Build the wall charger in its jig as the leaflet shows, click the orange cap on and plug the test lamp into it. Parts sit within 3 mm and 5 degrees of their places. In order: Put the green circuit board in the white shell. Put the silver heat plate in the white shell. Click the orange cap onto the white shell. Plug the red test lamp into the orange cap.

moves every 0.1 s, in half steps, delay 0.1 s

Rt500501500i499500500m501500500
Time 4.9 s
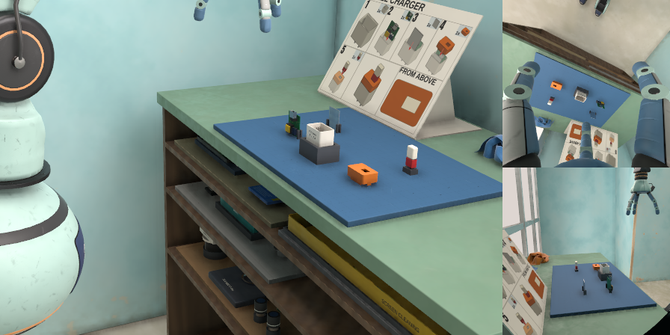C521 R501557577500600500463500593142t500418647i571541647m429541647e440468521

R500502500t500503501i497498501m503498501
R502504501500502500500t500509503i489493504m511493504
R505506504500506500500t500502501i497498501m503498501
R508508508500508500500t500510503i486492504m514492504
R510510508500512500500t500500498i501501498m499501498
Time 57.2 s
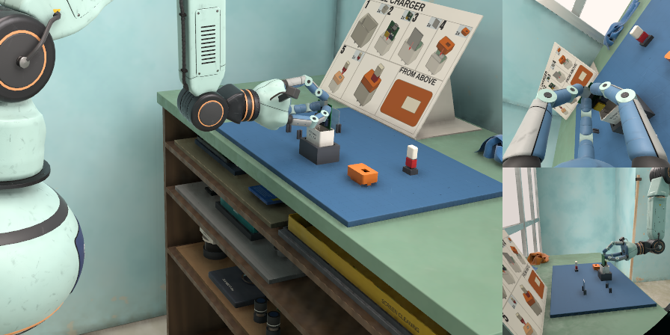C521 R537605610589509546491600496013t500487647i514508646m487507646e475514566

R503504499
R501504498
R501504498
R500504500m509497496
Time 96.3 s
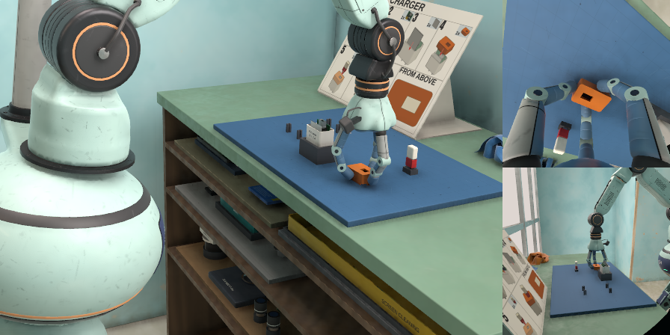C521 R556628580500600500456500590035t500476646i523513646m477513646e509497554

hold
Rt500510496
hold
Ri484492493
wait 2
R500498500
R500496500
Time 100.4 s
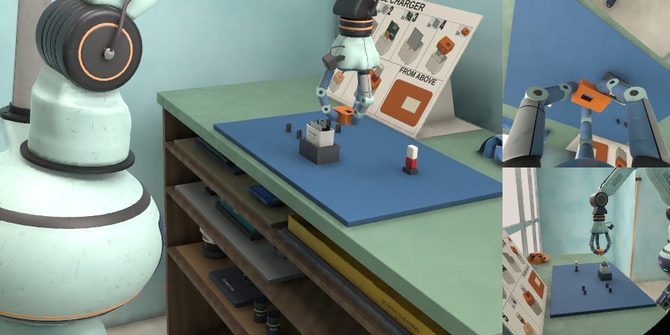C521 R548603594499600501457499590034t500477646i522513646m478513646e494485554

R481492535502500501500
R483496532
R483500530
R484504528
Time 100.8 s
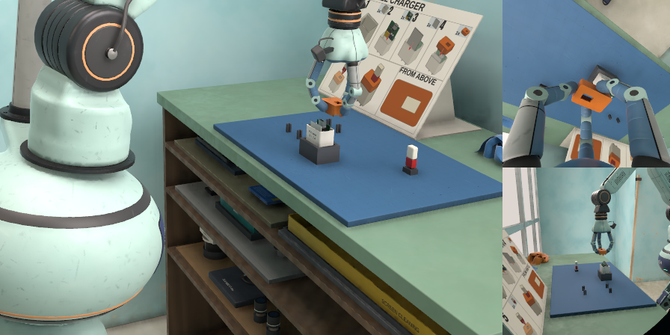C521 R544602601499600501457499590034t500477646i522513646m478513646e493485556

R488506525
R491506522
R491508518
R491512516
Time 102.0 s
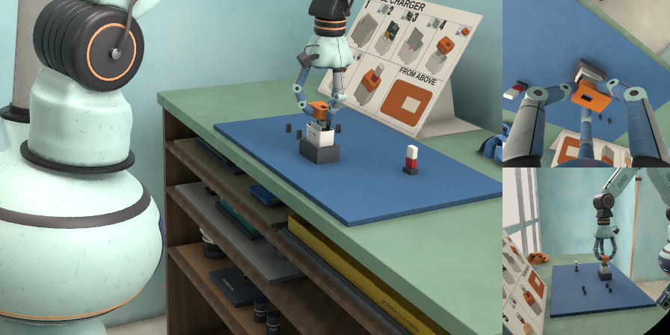C521 R539608610499600502456498590034t500477646i522514646m478513646e494489562

R501506498
R501504498
R500502500
hold
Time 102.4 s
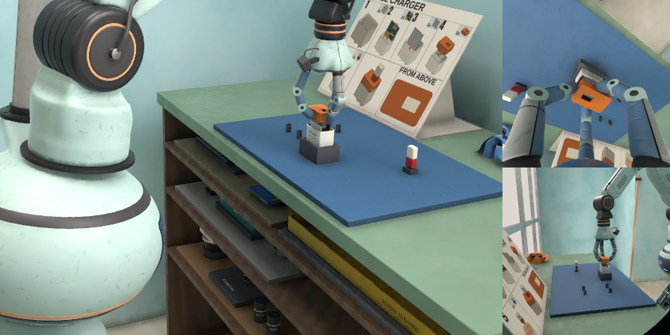C521 R539609610499600502456498590034t500477646i522514646m478513646e494489562

hold
hold
Ri482493492m518494492
hold
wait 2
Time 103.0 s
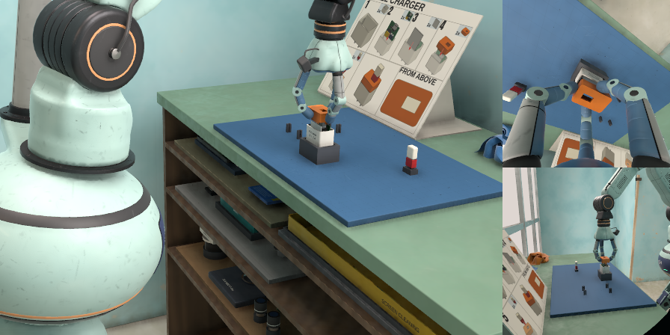C521 R539609610499600502456498590034t500477646i522514646m478513646e494489562

hold
R500502500
R503504499
R503506499
R500506500498500499500
R500506500
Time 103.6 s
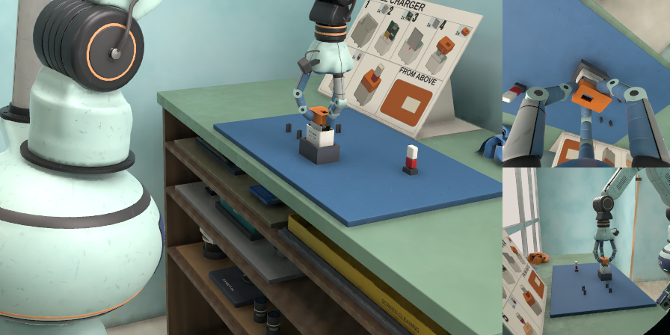C521 R539610610499600501456498590034t500477646i522514646m478513646e495490563

R499506502
R500506500
R500506500
hold
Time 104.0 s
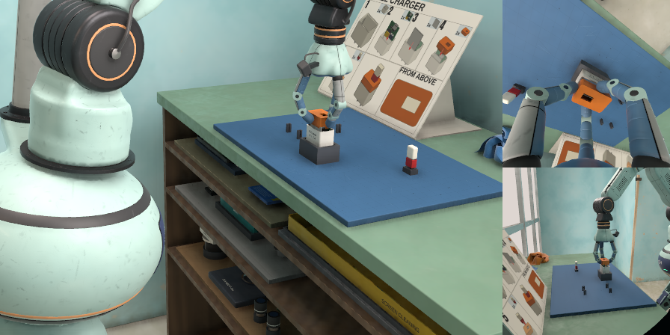C521 R539612610499600501456499590034t500477646i522514646m478513646e495491563

hold
hold
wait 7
R500502500
hold
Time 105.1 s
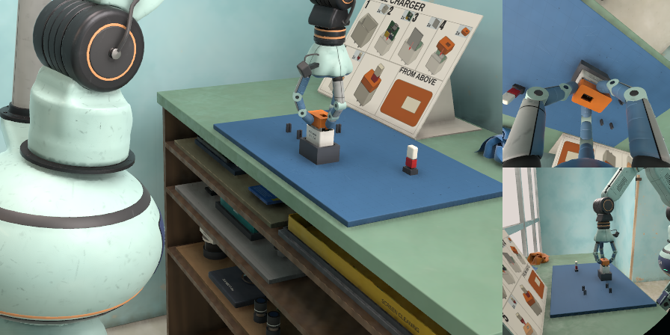C521 R539612610499600501456499590034t500477646i522514646m478513646e495491563

R500502500
R499504502498498499500
R499508502
R500508500
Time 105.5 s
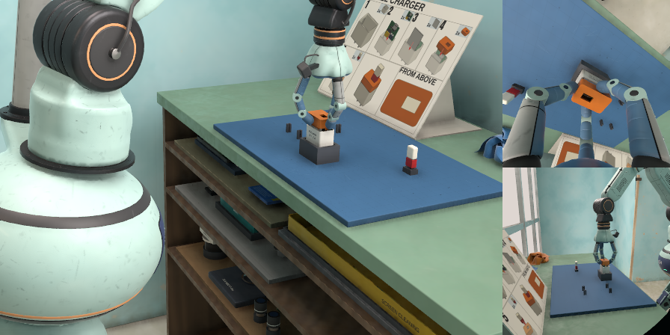C521 R539612610499600501456499590034t500477646i522513646m478513645e495491564

R501508498
R499508497m517495493
R500504500
hold
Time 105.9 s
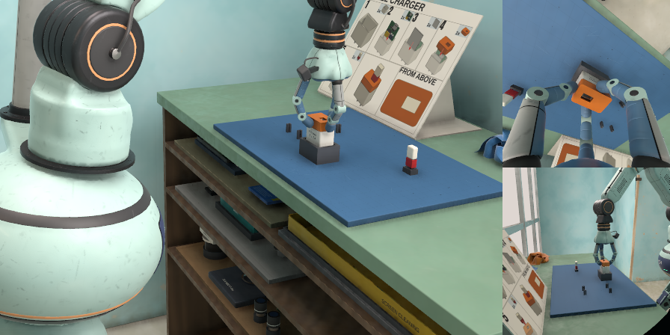C521 R539614610499600501456499590034t500477646i522513646m478513645e496491564

hold
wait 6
R501500498
hold
R500502500
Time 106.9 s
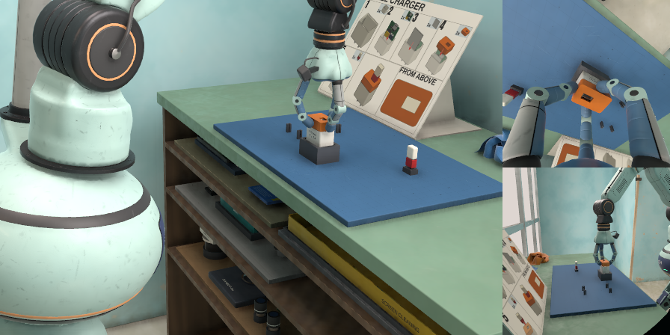C521 R539614610499600500456499590034t500477646i522514646m478513645e496491564

hold
R500504500498500499500
R500506500
hold
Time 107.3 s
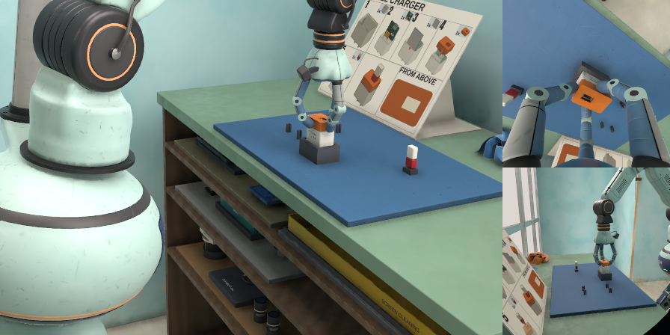C521 R539614610500600500456500590034t500477646i522514646m478513645e496492564

R499506502
R499508502
R500508500
hold
R500510500
hold
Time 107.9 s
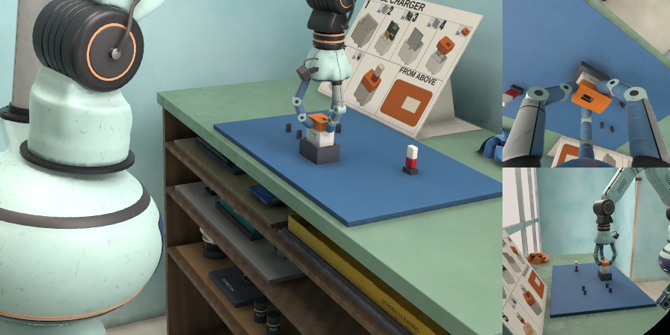C521 R539614610500600500456500590034t500477646i522514646m478513645e496492565

hold
hold
hold
hold
Rt500508497m517495494
hold
hold
hold
R500510500
hold
R500512500
R499514502
hold
R500514500
R500516500
hold
Rt500510496i486491494m515491494
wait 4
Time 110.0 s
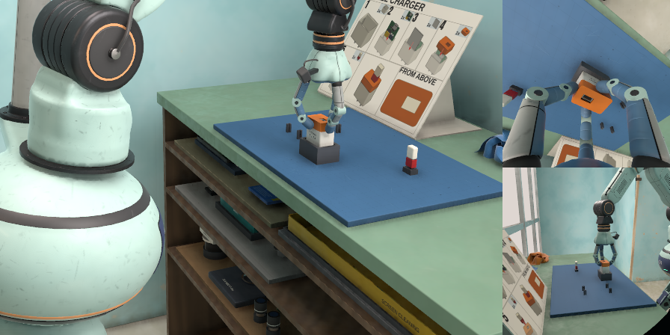C521 R539614610500600500456500590033t500478645i522513645m478513645e496492565

R500512500
R500510500
R499508502
R499506502
R499502502
R499500502
R500498500
hold
R500496500
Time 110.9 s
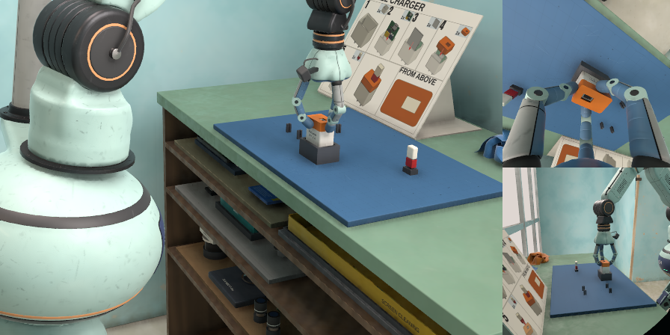C521 R539614610500600500456500590034t500477646i522513645m478513645e496492565

R500496500
R500496500
hold
hold
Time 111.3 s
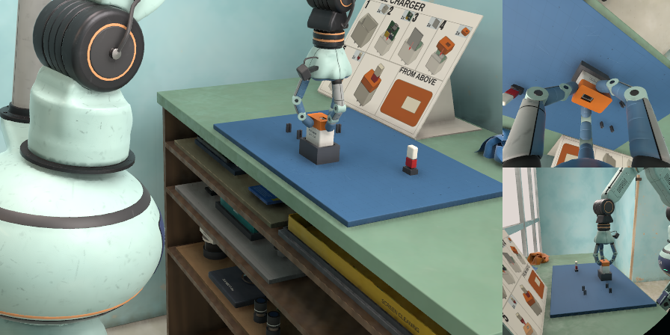C521 R539613610500600500456500590034t500477646i522513645m478513645e495492564

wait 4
R500502500
hold
R500502500
R500504500
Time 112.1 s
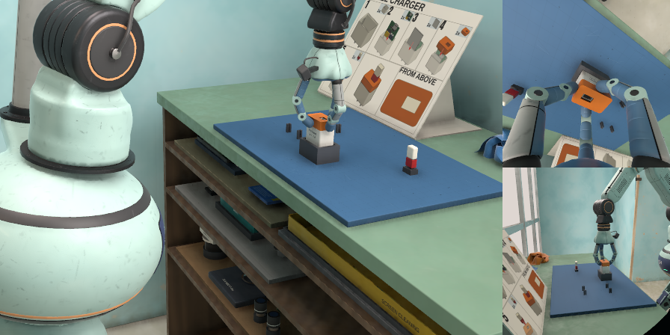C521 R539614610500600500456500590034t500477646i522513645m478513645e496492564

hold
R500502500
hold
hold
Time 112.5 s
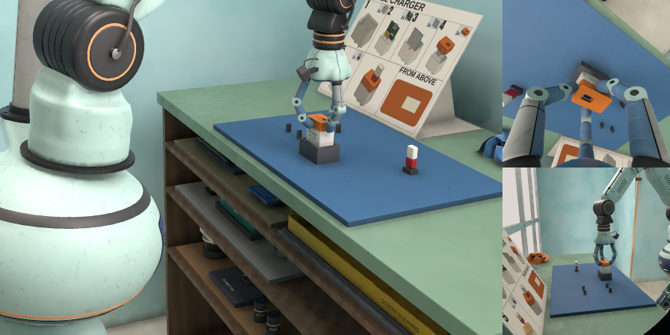C521 R539614610500600500456500590033t500477646i522513645m478513645e496492565

R500502500
hold
hold
Rt500505498i492496497m508496497
Rt500499500i499500500m501500500
Rt500498500i502501500m498501500
Rt500498500
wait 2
Rt500497500i503502500m497502500
hold
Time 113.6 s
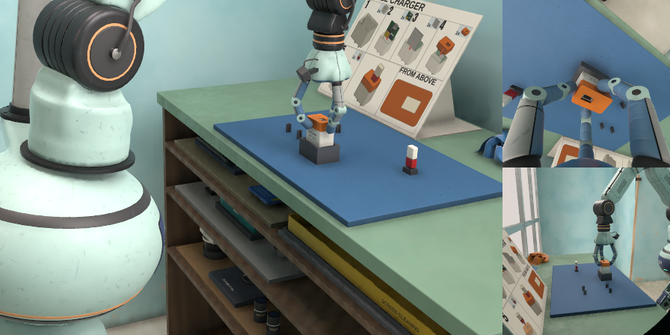C521 R539614610500600500456500590039t500474646i525514646m475514646e496492565

Rt500496500i502501500m498501500
Rt500496501
Rt500494501i503502501m497502501
Rt500495501
